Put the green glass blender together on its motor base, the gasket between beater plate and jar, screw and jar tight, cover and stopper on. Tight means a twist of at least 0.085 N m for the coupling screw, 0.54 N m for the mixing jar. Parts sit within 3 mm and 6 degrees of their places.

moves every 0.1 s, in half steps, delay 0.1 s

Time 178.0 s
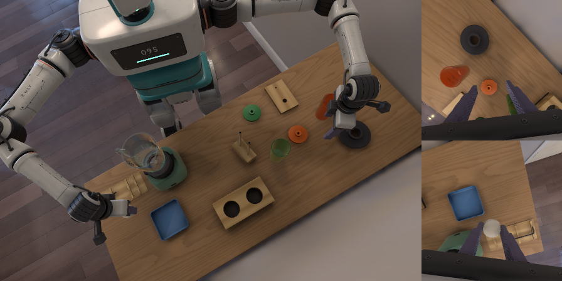C570 R394727263500600500400500492044e338643310 L580722336499600501489501401074e564651409

L597540512499470497500
L587546509498472499500
L580556510499476497500
L572566509499478497500e498514454
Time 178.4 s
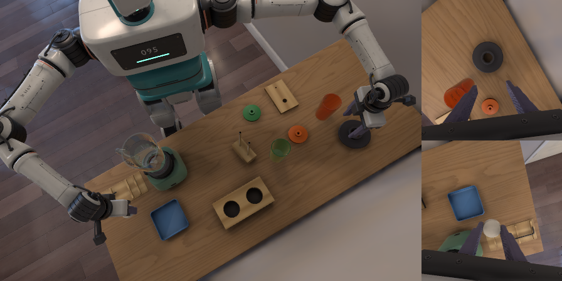C570 R394728263500600500400500492044e338643310 L601732340498600501512501401074e564654403

L559566507501484498500
L545558504499488497500
L526548502
L513534500498496499500
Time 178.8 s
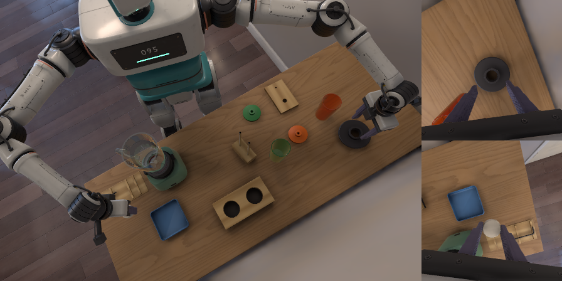C570 R394728263500600500400500492044e338643310 L613745342499600501524501403074e563658394

L505522498
L504516497
L501510498
L501504498
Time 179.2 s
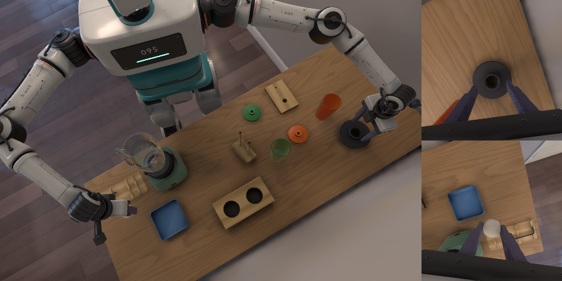C570 R394728263500600500400500492044e338643310 L614750342499600500525501403074e562660391

L500502500
hold
L500500500
hold
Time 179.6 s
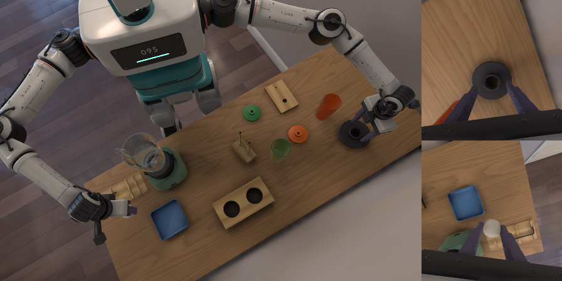C570 R394728263500600500400500492044e338643310 L614751342499600500525500403074e562660391

hold
L499506497
L499514497
L500522500
L500530500
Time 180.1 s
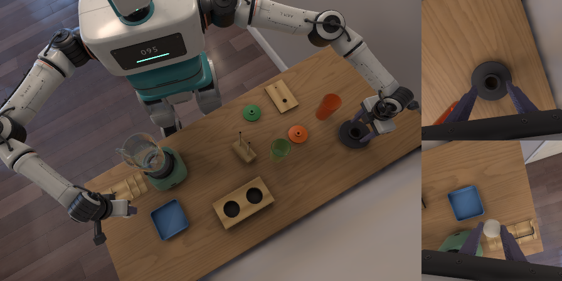C570 R394728263500600500400500492044e338643310 L614753341499600500525500403074e561662390

L502532501
L502532501
L503522499
L501512498
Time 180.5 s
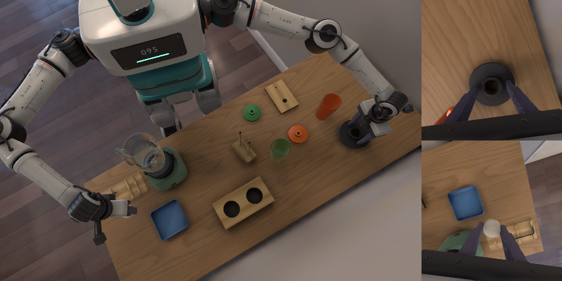C570 R394728263500600500400500492044e338643310 L614760341499600500525500403074e560666386

L500506500
hold
hold
L500500500503500499460
L500500500503500499460
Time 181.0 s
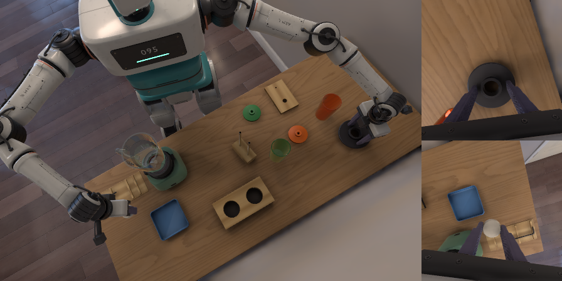C570 R394728263500600500400500492044e338643310 L614761341499600501525501403074e559667385

L500500500500500500460
L500498500500500500460
L500500500500500500490
L500500500500500500490
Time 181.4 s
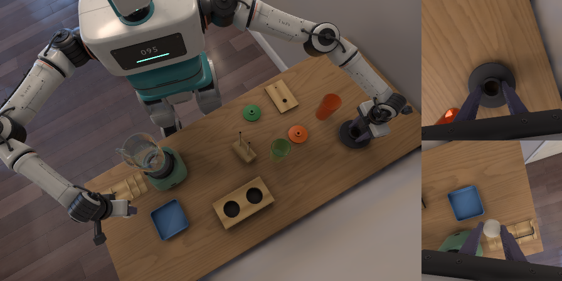C570 R394728263500600500400500492044e338643310 L614761341500600501525501403052e559667385

L500498500500500500490
L500494500
L500490500
L497482501
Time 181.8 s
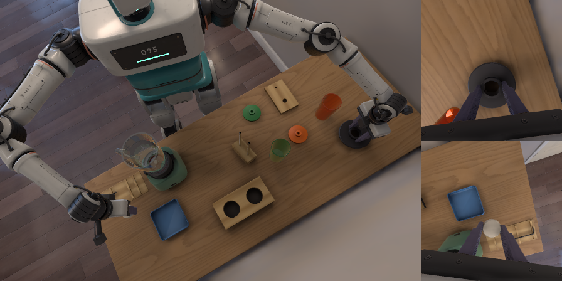C570 R394728263500600500400500492044e338643310 L614760341500600501525501403052e560666386

L496474500
L493460501499502502500
L485448499
L475432497500504500500
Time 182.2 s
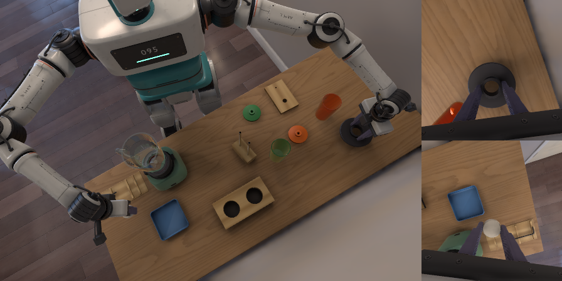C570 R394728263500600500400500492044e338643310 L612751341499600501524501403052e562660392

L463420493500506500500
L452416490499506502500
L444418488499508502500
L435424488502510501500
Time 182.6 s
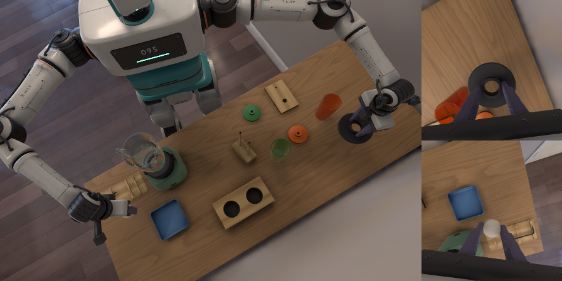C570 R394728263500600500400500492044e338643310 L602733339500600500519500402052e564653403

L427432491502512501500
L413444491501514503500
L398454490501514503500
L393460485501516503500
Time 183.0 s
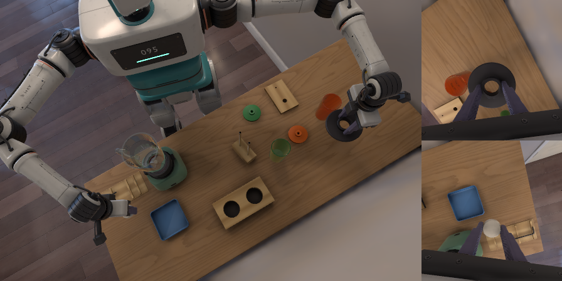C570 R394728263500600500400500492044e338643310 L584720337501600501509501400052e564650410

L393460481501516503500
L393464483501516503500
L394466484501516503500
Re499500502 L393464483501516503500e499486470
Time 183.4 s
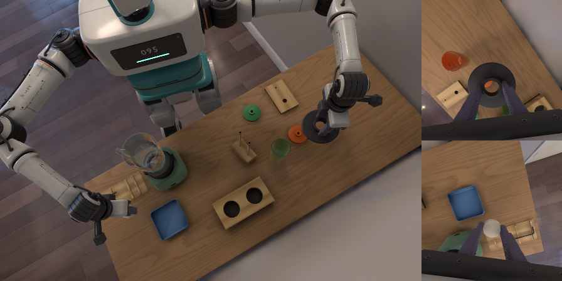C570 R394728263500600500400500492044e338643310 L560711333501600501497501400052e564650408

L392462480501518503500
L395464477501518503500
L403470479501514503500
L439480488499508502500
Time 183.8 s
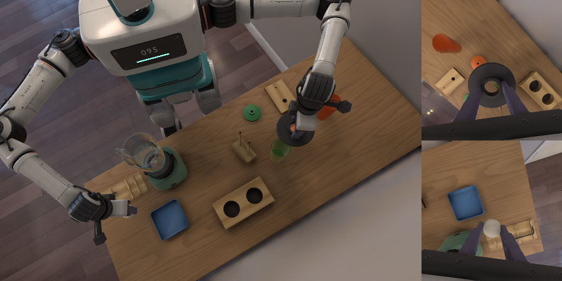C570 R394728263500600500400500492044e338643310 L538704328500600501484501401052e564646398

hold
hold
hold
hold
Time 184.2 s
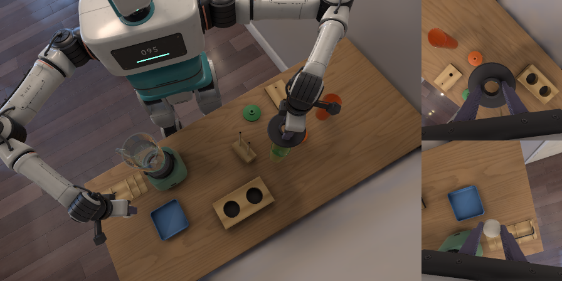C570 R395727263500600500400500492044e338643310 L535703328499600501483500401052e564646397

hold
L457482492500508500500
L411466485500514500500
L391460482501516498500e478474422
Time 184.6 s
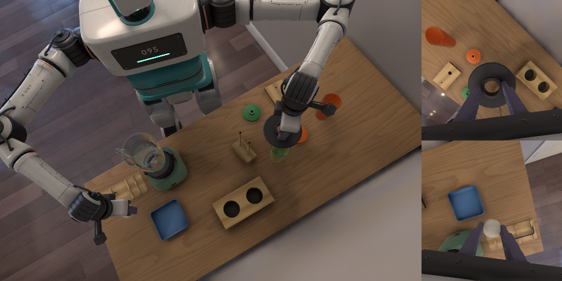C570 R395727263500600500400500492044e338643310 L526699326500600500478500402052e562645391

L389460481502516501500e471466419
L390460484502516501500
L391460486499516502500
L391460486499516502500
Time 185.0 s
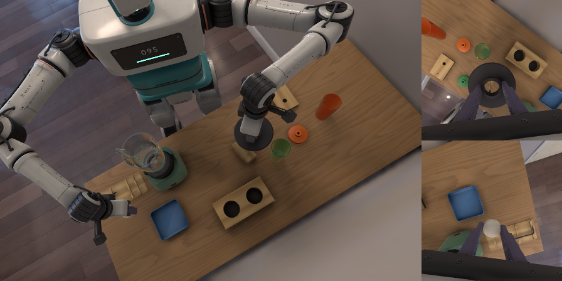C570 R394728263500600500400500492044e338643310 L501690322501600501466501406052e555638372

L392458489499516502500
L393458487499516502500
L392460484499516502500e427464431
L393462483500516500500e422462437
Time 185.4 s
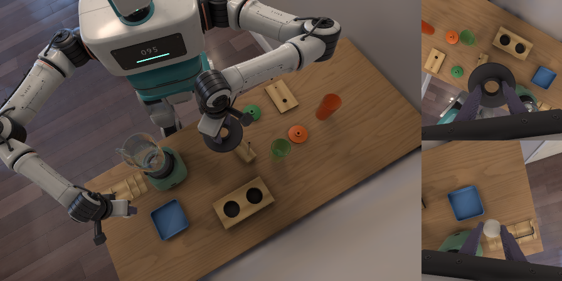C570 R394728263500600500400500492044e338643310 L477681319501600501455501411052e540630355

L395464482500516500500e418466444
L398468481499516502500e415472451
L399472479499516502500e412478457
L395476477499518502500e407480463
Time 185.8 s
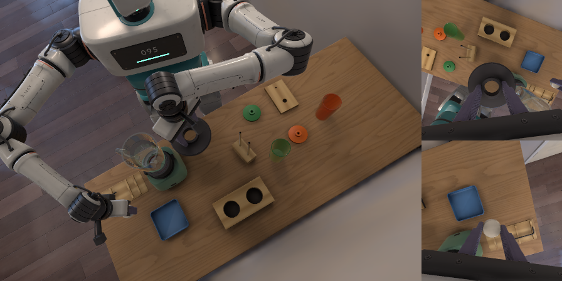C570 R394728263500600500400500492044e338643310 L453674314501600502444502417052e520624343

L392482476499518502500e400482468
L392488476499516502500
L395494477497516501500
L407498485497514501500
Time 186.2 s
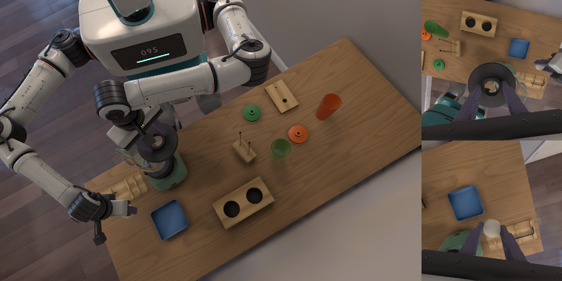C570 R394728263500600500400500492044e338643310 L429671309501600502433502425052e497621337

L422502491497512501500
L450510493499508502500
L476516495499504502500
L491520496
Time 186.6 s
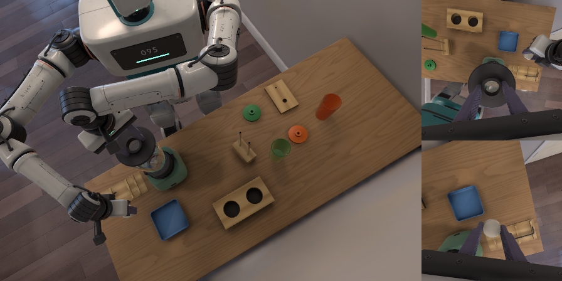C570 R394728263500600500400500492044e338643310 L417673307501600501429502430052e485621336

L499518497
L501514498
L504508497
hold
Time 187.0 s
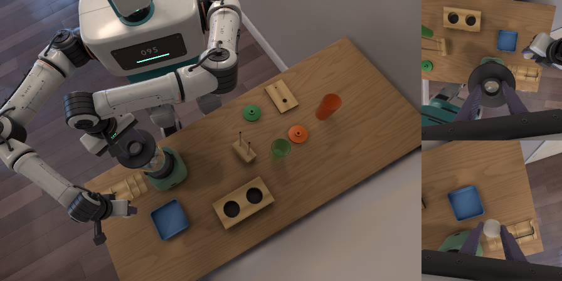C570 R394728263500600500400500492044e338643310 L417676307500600501429501430052e485623335

hold
hold
L499500502
L499508502
L498516504
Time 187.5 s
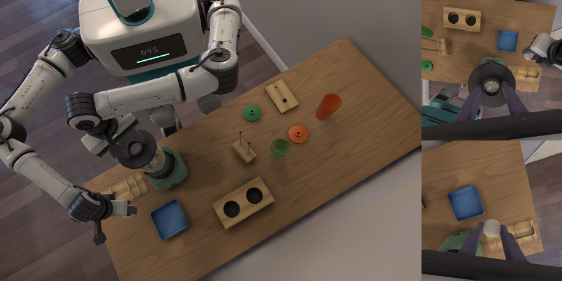C570 R394728263500600500400500492044e338643310 L417677307500600501429501430052e486623335

L499522502
L500524500
L502520501
L500514500
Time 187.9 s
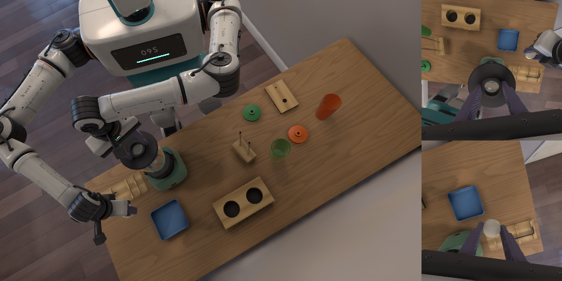C570 R394728263500600500400500492044e338643310 L417682307500600501429501430052e487626334

L500512500
L500516500
L500518500
hold
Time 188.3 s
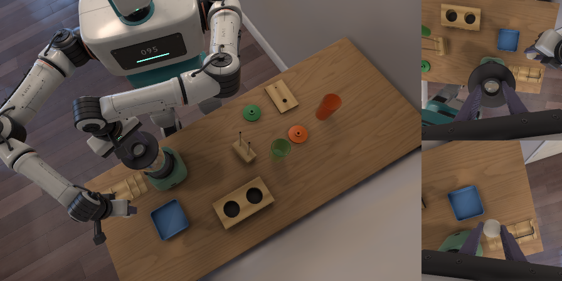C570 R394727263500600500400500492044e338643310 L417682308501600501429501430052e486626334

hold
L501518498
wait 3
L501504498500500500522
L501506498
L500508500499500502500
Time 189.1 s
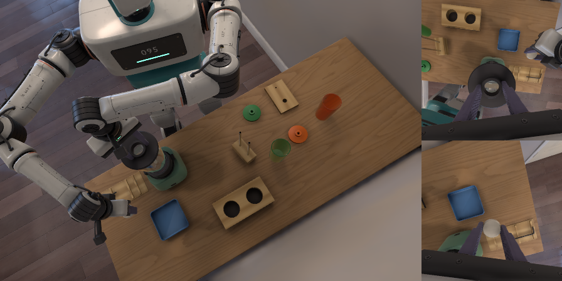C570 R394728263500600500400500492044e338643310 L417682307501600501429501430062e486626334

hold
hold
hold
hold
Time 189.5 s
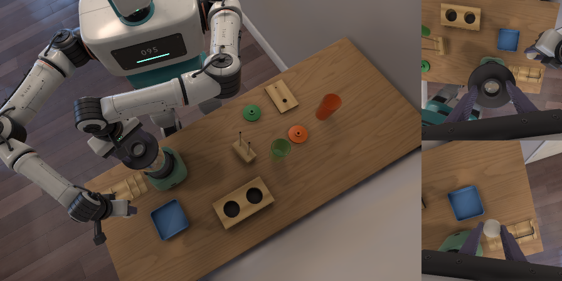C570 R394727263500600500400500492044e338643310 L417682307500600501429501430074e487626334

hold
L498500499
R500498500 L498492499
R502486505 L500480500
R506470514500498500500 L503470504
R510446525500496500500 L513468506
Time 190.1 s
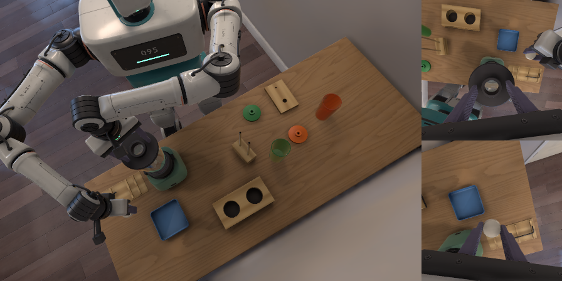C570 R395724265500600500400500491044e337642310 L417679308500600501429501430074e487624335

R514426534500494500500 L526470506
R522412537502492501500 L548476510
R525406539502492501500 L570484517
R526404542502492501500 L588494521
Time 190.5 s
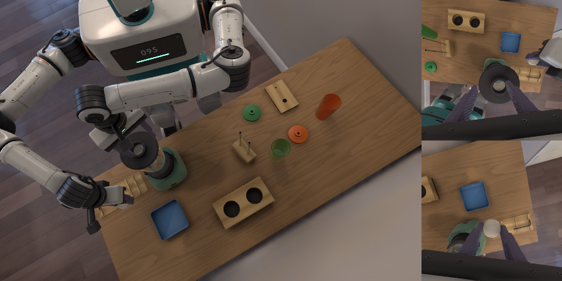C570 R399705273500600500401500486044e336634313 L427673310500600500429500430074e497622336

R523404545502492501500e505452512 L595500525e594486526
R525402544502492501500 L598504528e596482536
R528400543502492501500 L599504529
R532410549503490499500 L603506526
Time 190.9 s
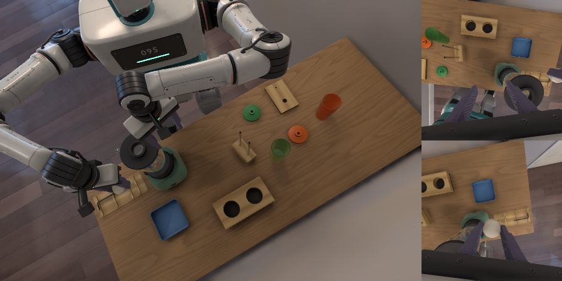C570 R405683283500600500402500480044e338623315 L449674316500600500429500430074e519621343

R532424556503488499500 L604504525
R538442568500486500500 L599504525
R542462577500486500500 L593504524
R539484575502486501500 L569506518
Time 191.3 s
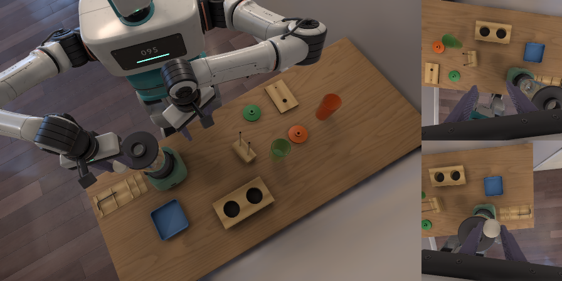C570 R413670297500600500405500470044e342616317 L471675322500600500429500430074e537626354

R533500565502486501500 L541506511e529502528
R519510543 L518504504e512498512
R508514524501496498500
R502518510
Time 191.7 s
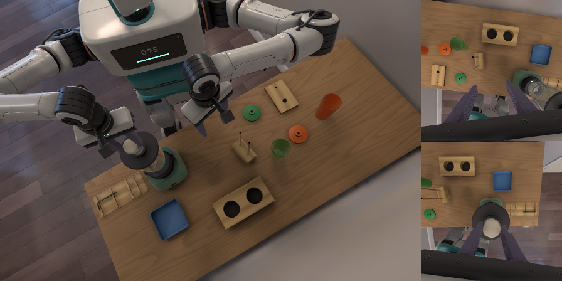C570 R418671308500600500407500463044e344614316 L477676324500600501429500430074e542626358

R500518500
R501516498
R500510500
hold
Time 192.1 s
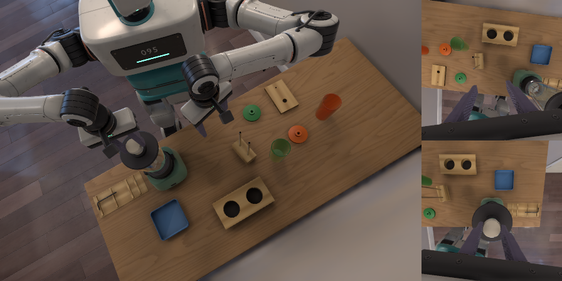C570 R418674308500600500407500463044e344616316 L477676324500600501429501430074e541626358

R498502499 L500500500
hold
R500500500
R500500500
R500506500
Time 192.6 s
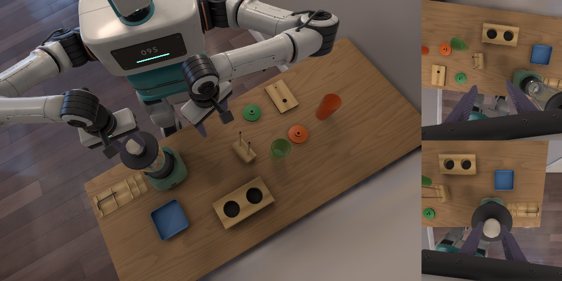C570 R417675308500600500407500463044e343616316 L477676324500600501429501430074e541626358

R501512498
R499518497
R498522499
R500518500
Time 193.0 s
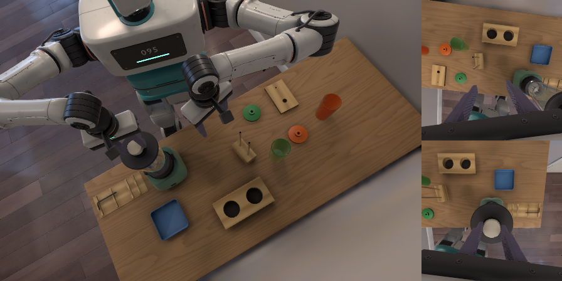C570 R417678308500600500407500463044e343617315 L477676324500600501429501430074e541626358

R501516498
R501512498
hold
R501502498
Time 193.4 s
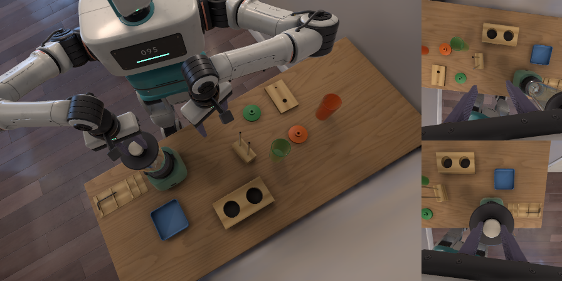C570 R417680308500600500407500463044e343618315 L477676324500600501429501430074e541626358

R501506498
R501508498
R502510496
R502512496
hold
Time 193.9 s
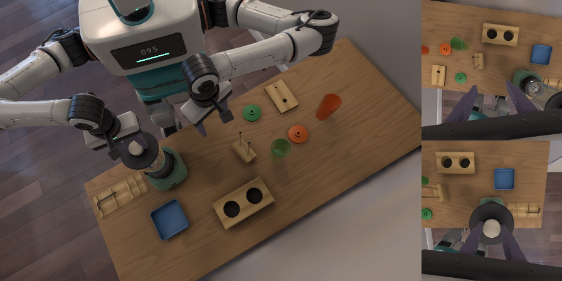C570 R417680308500600500407500463044e343618315 L477675324500600501429501430074e541626358

hold
R502502496500500500522
R502504496
R501504498501500498500
hold
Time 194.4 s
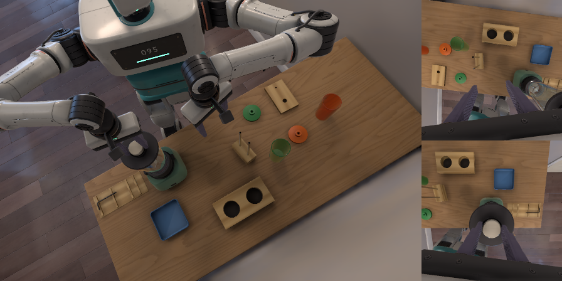C570 R417680308499600500407500463066e343619315 L477676324500600501429501430074e541626358

hold
hold
hold
hold
R500494500
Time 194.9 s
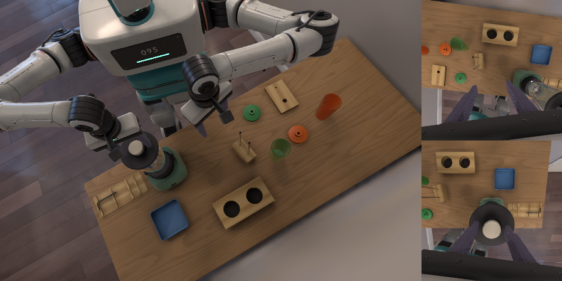C570 R417680308500600501407500463066e343619315 L477676324500600501429501430074e541626358

R501488498
R500480500
R497472501
R486466497
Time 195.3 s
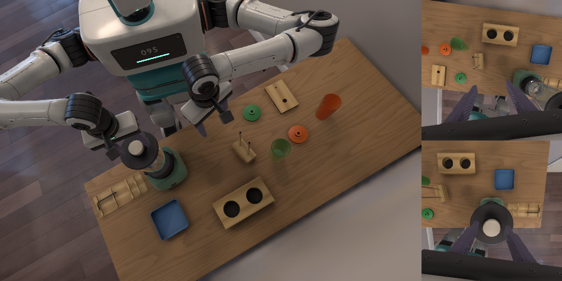C570 R417676308500600501407500463066e343617315 L477676324500600501429501430074e541626358

R471468495
R447478490
R421490483
R402498481
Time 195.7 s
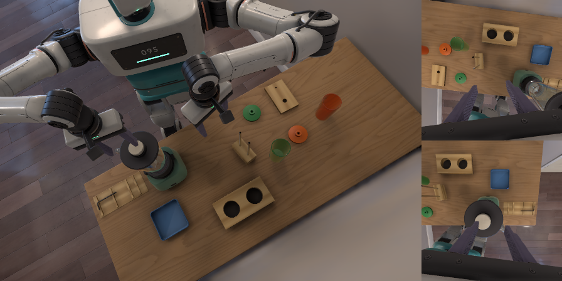C570 R406671305500600500407500463066e333618319 L477676324500600501429501430074e541626358

R394502479
R396504480e427530544
R397504483e434528548
R394504484e438534550
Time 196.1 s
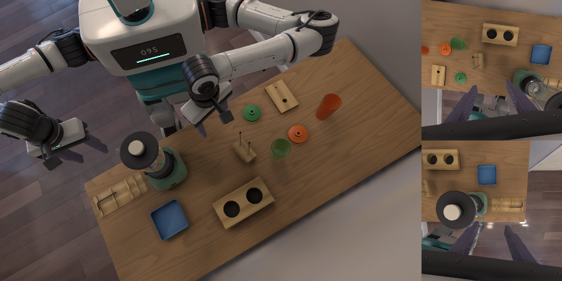C570 R382671301501600501407501463066e316626329 L477676324500600501429501430074e541626358

R393506481e445536549
R402506481
R415504483
R437502487
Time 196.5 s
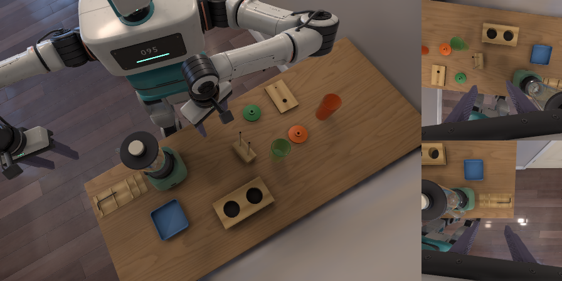C570 R361673297501600501407501463066e306633339 L477676324500600501429501430074e541626358

R461500492
R484500497
hold
hold
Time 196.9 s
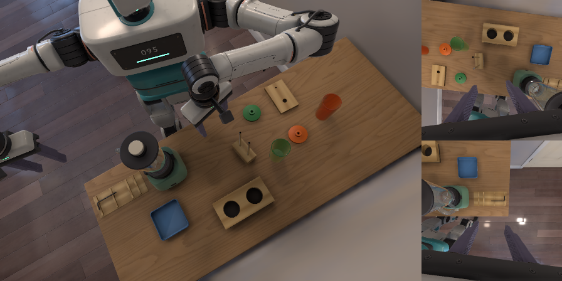C570 R356673296500600501407501463066e304635341 L477676324500600501429501430074e541626358

hold
hold
R500500500
hold
